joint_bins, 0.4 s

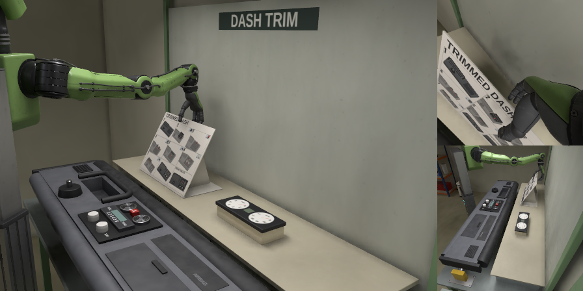R joints 74 25 28 -102 3, 608 -424 1118, -54 18 -82, 70 -44 -56, 63, tips 15 8 124, 21 85 125, 4 85 125, -12 86 121. Torso joints 811. Base. Camera -1041 -999 1505, 93 24 -27, 25 -97 1

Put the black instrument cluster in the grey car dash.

127 128 128 129 128 166 128 128 128 128 128 128 128 128 128 128 128 128 140 128 128 128
